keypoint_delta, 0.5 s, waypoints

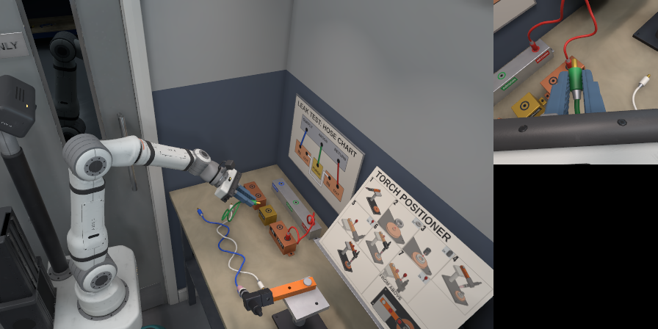R 48 902 946, 80 56 -19, -27 6 -96, 14. Camera 1975, 2 62 78, 100 -4 0

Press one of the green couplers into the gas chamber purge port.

R437416534507481547527480573
